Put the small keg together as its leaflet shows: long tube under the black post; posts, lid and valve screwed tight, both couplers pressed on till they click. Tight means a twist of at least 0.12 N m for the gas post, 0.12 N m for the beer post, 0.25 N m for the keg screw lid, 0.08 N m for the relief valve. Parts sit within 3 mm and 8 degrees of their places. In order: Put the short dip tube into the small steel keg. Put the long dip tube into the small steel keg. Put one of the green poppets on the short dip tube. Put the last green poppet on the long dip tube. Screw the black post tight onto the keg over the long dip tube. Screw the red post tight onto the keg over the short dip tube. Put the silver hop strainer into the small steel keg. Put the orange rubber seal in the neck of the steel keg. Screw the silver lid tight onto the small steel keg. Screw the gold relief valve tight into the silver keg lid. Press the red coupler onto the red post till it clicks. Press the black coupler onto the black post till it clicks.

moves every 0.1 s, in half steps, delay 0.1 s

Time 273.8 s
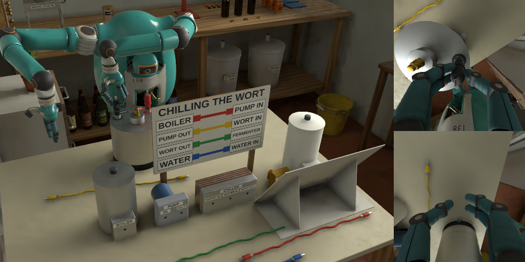C533 R367726581500600500451500587021t500480646i512519647m488518646e319652636 L421709618503600504404502528014t500516644i512485646m488484646e483653656

L500492500
L500492500
hold
L500492500
hold
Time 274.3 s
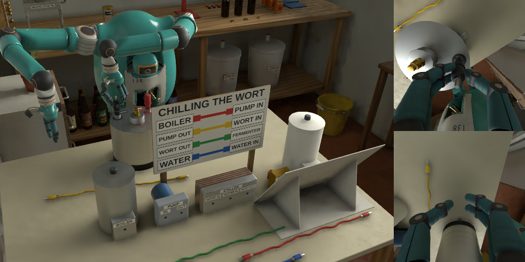C533 R367725581500600500451500587021t500480646i512519647m488518646e319652637 L421709618503600504404502528014t500516645i512485646m488484646e483653656

hold
L500500500
L500508500t500483492i500513495m500514494
Lt500494498i500505499m500505499
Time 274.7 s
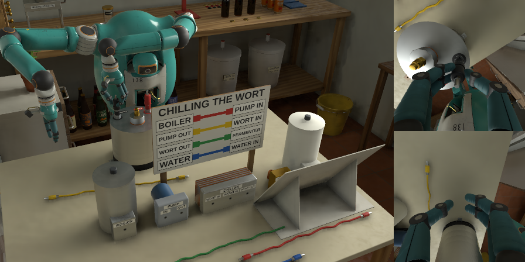C533 R367725581500600500451500587021t500480646i512519647m488518646e319652637 L421708618503600504404502528014t500516645i512485646m488484646e483652656

Lt500501500i500499500m500499500
Lt500502500i500498500m500498500
Lt500503500i500497500m500497500
Lt500504500i500496500m500496500
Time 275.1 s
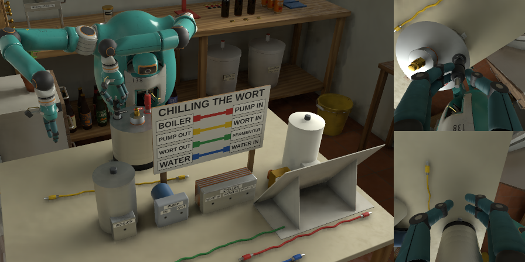C533 R367725581500600500451500587021t500480646i512519647m488518646e319652637 L421709618503600504404502528019t500518645i512483647m488482646e483653656

Lt500513500i500487500m500487500
Lt500511500m500489500
Li500491500m500492500
Li500497500
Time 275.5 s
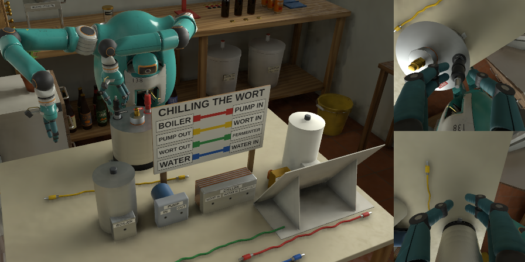C533 R367726581500600500451500587021t500480646i512519647m488518646e319652637 L421709618503600504404502528040t500529645i512472647m488472646e483653656

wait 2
Lt500492500i500509500m500508500
Lt500489500i500512500m500512500
Lt500489500i500512500m500512500
Lt500489500i500512500m500512500
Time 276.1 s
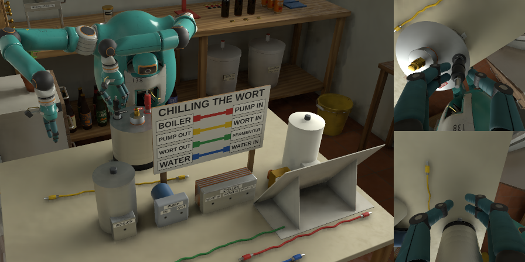C533 R367725581500600500451500587021t500480646i512519647m488518646e319652637 L421709618503600504404502528028t500523645i512478647m488478647e483653656

Lt500498499i500502499m500502499
Lt500494498i500505498m500504498
Lt500490496i500508497m500507497
Lt500488496i500509497m500509497
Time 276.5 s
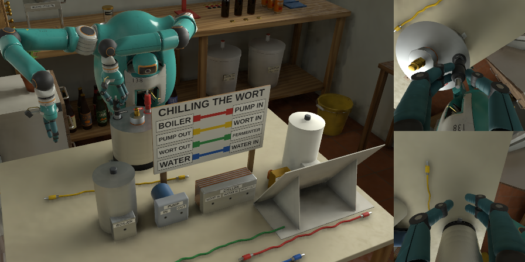C533 R367726581500600500451500587021t500480646i512519647m488518646e319652637 L421709618503600504404502528018t500518645i512484646m488483646e483653656

Li500509497
Lt500489496i500509497
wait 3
L499498501
L499496501
L499494501
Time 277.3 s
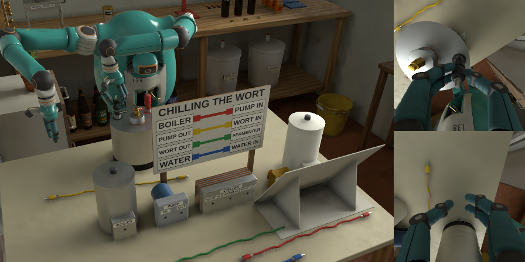C533 R367726581500600500451500587021t500480646i512519647m488518646e319652637 L421708618503600504404502528016t500517645i512484646m488484646e483653656

L500490500
L500488500
L500488500
L499488499
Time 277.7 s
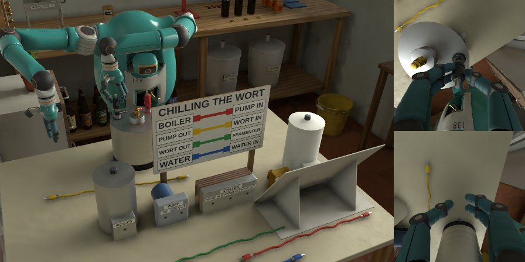C533 R367725581500600500451500587021t500480646i512519647m488518646e319652637 L421706618503600504404502528016t500517645i512484646m488483646e483652656

L499490499
L500492500
L501496501
hold
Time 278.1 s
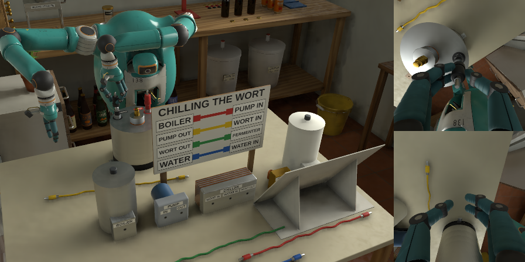C533 R367726581500600500451500587021t500480646i512519647m488518646e319652637 L421704618503600504404502528016t500517645i512484646m488483646e482651656

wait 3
L501500499
hold
L501502499
L501504499
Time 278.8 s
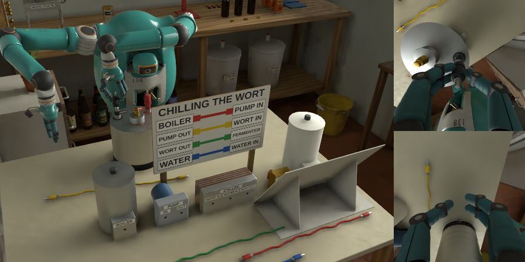C533 R367725581500600500451500587021t500480646i512519647m488518646e319652637 L421704618503600504404502528016t500517645i512484646m488483646e482651656

L500506500
L500508500
L500508500
L500506500
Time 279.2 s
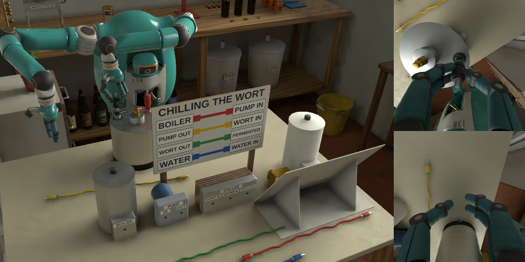C533 R367725581500600500451500587021t500480646i512519647m488518646e319652637 L422706618503600504404502528016t500517645i512484646m488483646e483651656

L500504500
L500504500
L499504499
L499504499
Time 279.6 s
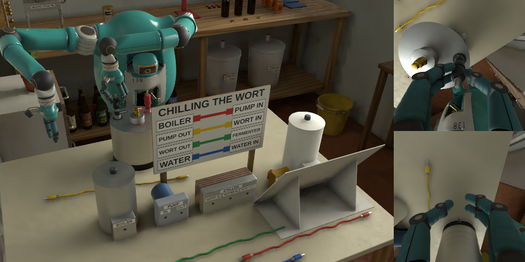C533 R367725581500600500451500587021t500480646i512519647m488518646e319652637 L422707618503600504404502528016t500517645i512484646m488483646e483652656

hold
hold
hold
Lt500483492i500514494m500514495
L500502500t500478489i500518492m500518493
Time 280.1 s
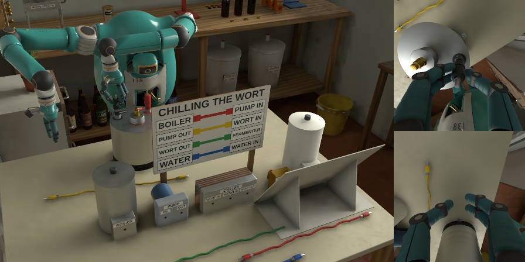C533 R367725581500600500451500587021t500480646i512519647m488518646e319652637 L421707618503600504404502528016t500517645i512484646m488483646e483652656

Lt500477489i500519492
L500504500
L500506500
L500508500
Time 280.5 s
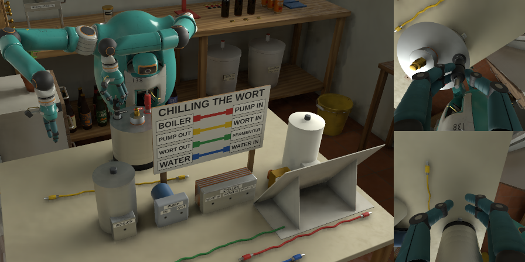C533 R367725581500600500451500587021t500480646i512519647m488518646e319652637 L421708618503600504404502528014t500516644i512485646m488484646e483652656

L500508500
L500506500
L500506500
L500508500
